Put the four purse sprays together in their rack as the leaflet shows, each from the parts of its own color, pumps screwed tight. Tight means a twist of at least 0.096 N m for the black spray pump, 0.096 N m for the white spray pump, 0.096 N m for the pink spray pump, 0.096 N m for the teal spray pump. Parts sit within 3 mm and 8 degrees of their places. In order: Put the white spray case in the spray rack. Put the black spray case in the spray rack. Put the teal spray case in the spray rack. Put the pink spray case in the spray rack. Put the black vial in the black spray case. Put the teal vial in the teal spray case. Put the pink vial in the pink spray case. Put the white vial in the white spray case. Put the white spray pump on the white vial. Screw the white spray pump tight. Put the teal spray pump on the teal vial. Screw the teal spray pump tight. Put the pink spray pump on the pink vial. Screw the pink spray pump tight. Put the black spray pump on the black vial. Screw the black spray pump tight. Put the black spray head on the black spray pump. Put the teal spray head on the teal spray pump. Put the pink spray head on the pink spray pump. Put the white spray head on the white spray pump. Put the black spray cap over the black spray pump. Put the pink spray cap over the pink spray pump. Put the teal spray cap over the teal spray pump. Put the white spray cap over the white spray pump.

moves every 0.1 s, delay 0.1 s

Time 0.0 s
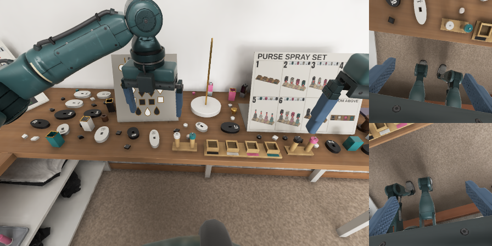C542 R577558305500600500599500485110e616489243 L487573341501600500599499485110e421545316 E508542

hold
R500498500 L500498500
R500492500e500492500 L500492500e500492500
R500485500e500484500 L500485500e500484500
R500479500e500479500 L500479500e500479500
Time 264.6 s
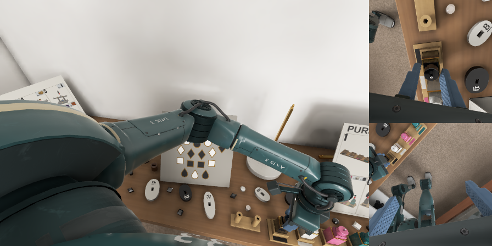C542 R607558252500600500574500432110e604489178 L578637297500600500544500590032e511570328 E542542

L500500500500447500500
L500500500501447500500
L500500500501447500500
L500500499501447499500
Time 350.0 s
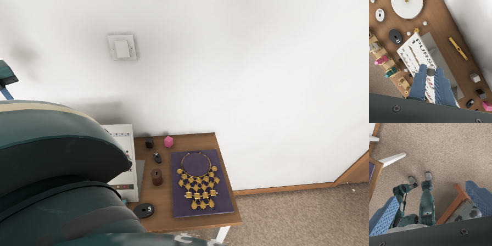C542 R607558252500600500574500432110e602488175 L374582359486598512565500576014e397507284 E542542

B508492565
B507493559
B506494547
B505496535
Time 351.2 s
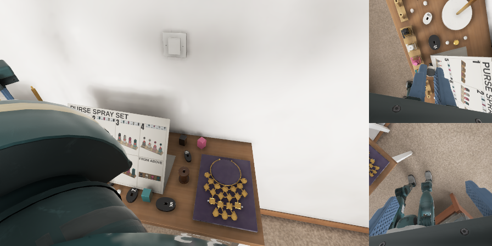C542 R607558252500600500574500432110e604489178 L374584358486598512563500578014e396508282 E542542

L491540489500489500500
L490543488500488500500
L490544487500488500500
L489544487500488501500
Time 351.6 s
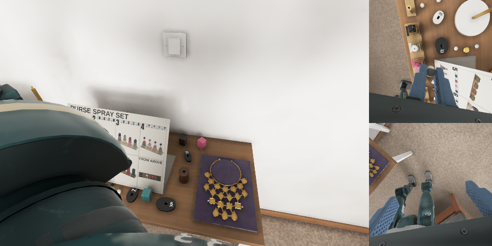C542 R607558252500600500574500432110e604489178 L369603353484598509549500587014e395512285 E542542

L489545488500488501500
L490544488500489500500
L490544487500488500500
L489543487500488500500e497522514
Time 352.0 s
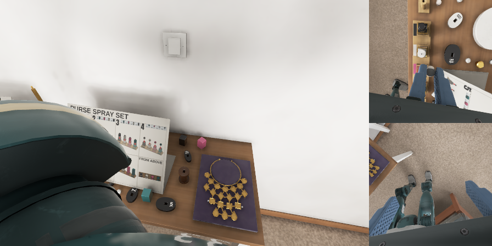C542 R607558252500600500574500432110e604489178 L365620348483598506534500594014e394517289 E542542

L490539489500490500500e498521512
L493533491500491501500e499519512
L496519495e500511507
Le500504503
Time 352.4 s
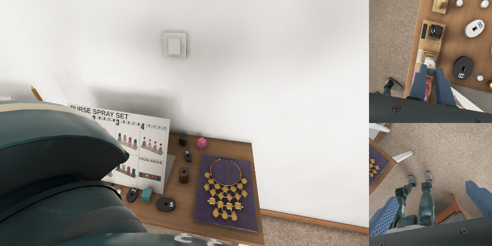C542 R607558252500600500574500432110e604489178 L362637344482598504520500598014e393527296 E542542

L499499499500500500500
L500499500
L500501500
L502508501
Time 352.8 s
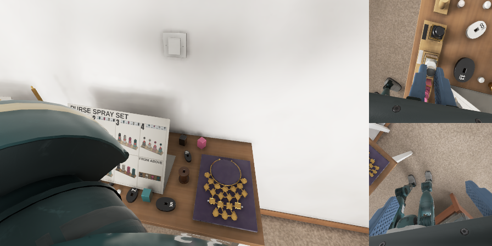C542 R607558252500600500574500432110e604489178 L361637344482598504519500598014e393528296 E542542

L502515502
L502515502
L501511501
L500508500
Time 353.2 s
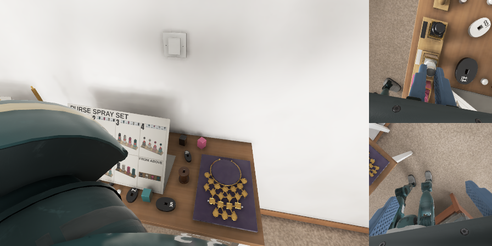C542 R607558252500600500574500432110e604488178 L362642344482598503519500598014e393530299 E542542

L500507499
L500508500
L500508500
L500506500
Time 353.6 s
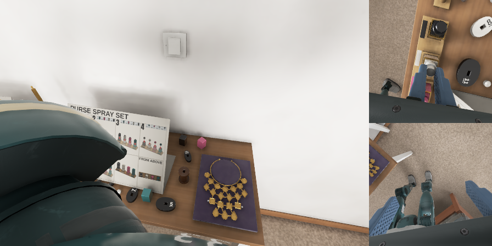C542 R607558252500600500574500432110e604489178 L362645345482598504519500598014e393533300 E542542

hold
hold
L500499500
L500494500
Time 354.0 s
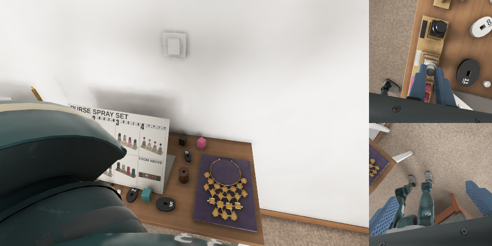C542 R607558252500600500574500432110e604489178 L362645345482598504519500598014e393533301 E542542

L499494500
hold
hold
hold
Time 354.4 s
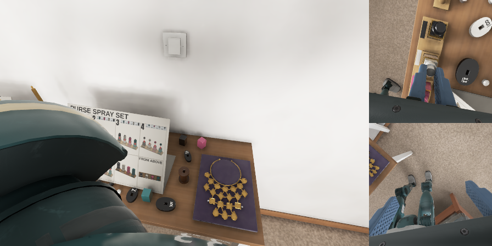C542 R607558252500600500574500432110e604489178 L362643344482598504519500598014e393532300 E542542

L500503500
L500505499
L500504500
L500502500500500500516
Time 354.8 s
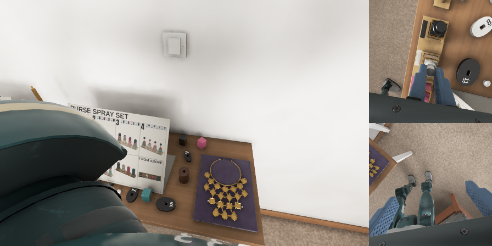C542 R607558252500600500574500432110e604488178 L362645344482598504519500598014e394532300 E542542

hold
hold
hold
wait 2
L500488500
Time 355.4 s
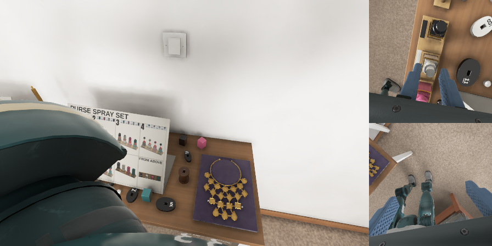C542 R607558252500600500574500432110e604489178 L362645344482598504519500598030e394533300 E542542

L501475500500501500515
L505463503500506500500
L511456507499510499500
L518455511499512499500
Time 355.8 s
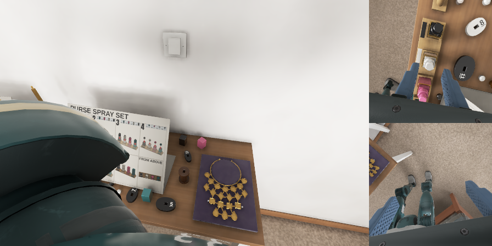C542 R607558252500600500574500432110e604488178 L363635345482598504523500597042e393526296 E542542

L523458514499513499500e502479483
L526458516499514499500
L526458516500513499500
L526458516500513499500
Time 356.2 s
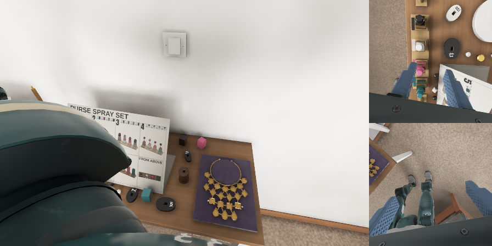C542 R607557252500600500574500432110e604488178 L372616350484598506542501591045e394515289 E542542

L526458516499513499500
L525458515499513499500
L523458514499513499500
L521461513499512499500
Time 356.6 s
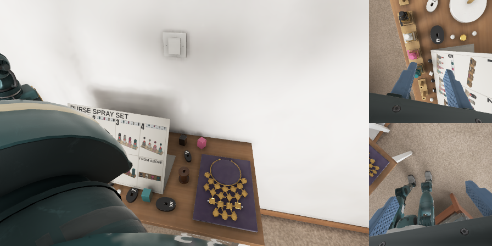C542 R607557252500600500574500432110e604488178 L383597357486599509559501581045e396508285 E542542

L518466511500510499500
L510480506500505499500
hold
hold
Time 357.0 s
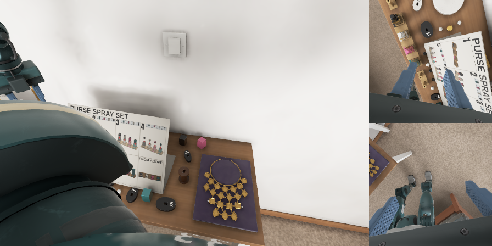C542 R607557252500600500574500432110e604488178 L391582361488599510570501572045e398505284 E542542

hold
B500500499
B500500492
B500500479
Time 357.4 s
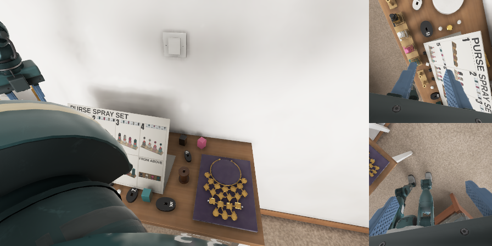C542 R607557252500600500574500432110e604488178 L391583361489599510570501572045e398505285 E542542

B500500464
B500500452
B501500441
B501501434
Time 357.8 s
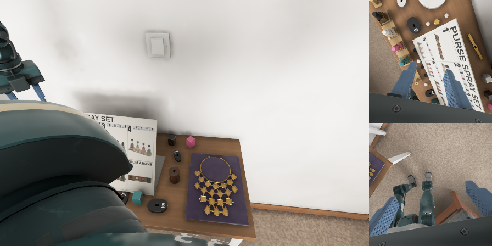C542 R607557252500600500574500432110e604488178 L391583361489599510570501572045e398505284 E542542

B501501429
B500500428
L500500500500501500500 B500500429
B501500436
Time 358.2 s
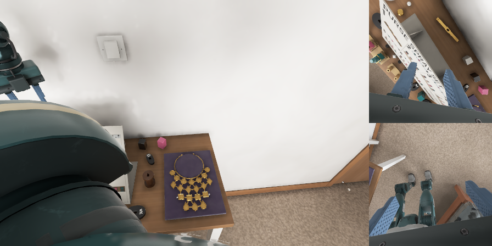C542 R607557252500600500574500432110e604489178 L391583361489599510570501572045e398505284 E542542

B501500444
B500500455
B500500468
B500500483
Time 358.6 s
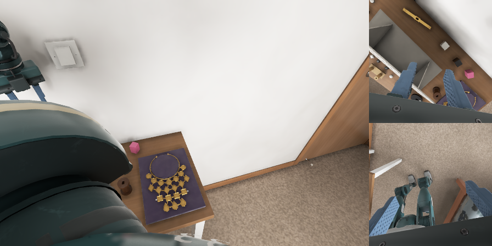C542 R607558252500600500574500432110e604489178 L391583361488599510570501571045e398505284 E542542

hold
hold
hold
hold
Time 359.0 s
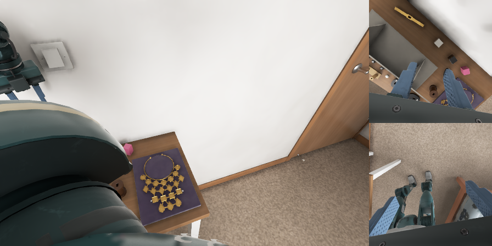C542 R607557252500600500574500432110e604489178 L391583361488599510570501571045e398505284 E542542

hold
L514507510499503499500
L527516519499507499500
L534525520498509499500
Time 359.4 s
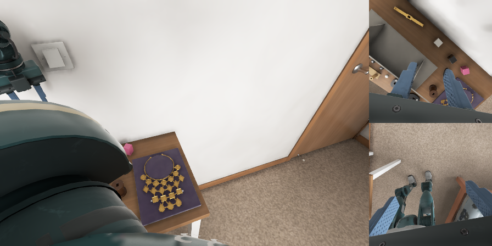C542 R607557252500600500574500432110e604489178 L393584363489599510571501570045e398506286 E542542

L536530516498509498500
L536533513499509498500
L535536512499509499500
L532539511499510499500
